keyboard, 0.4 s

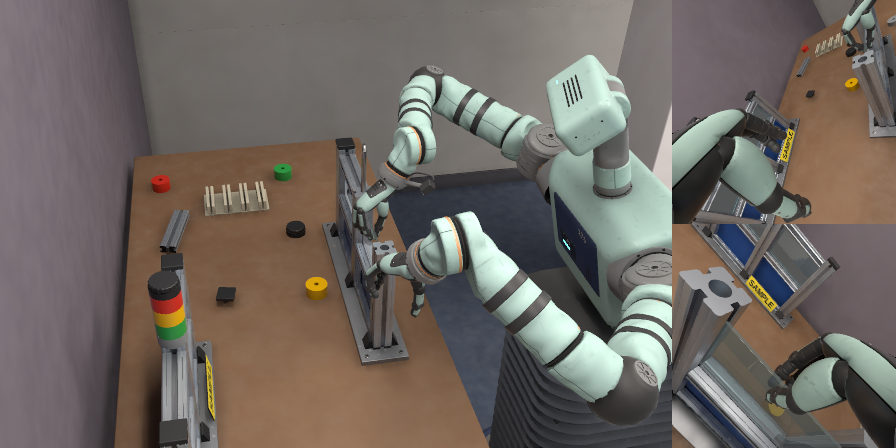R 74 916 1256, 6 100 -3, -96 5 -27, 0, tips 13 33 105, 19 45 105, 3 44 103. L 97 784 902, 2 100 9, 81 4 -59, 63, tips 5 -4 104, 18 -84 106, 3 -75 106. Base. Camera 1142, 0 58 81, 100 0 0

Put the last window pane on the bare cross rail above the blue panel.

R> f2 thumb -2 -21 7 index 1 12 4 middle -1 10 4
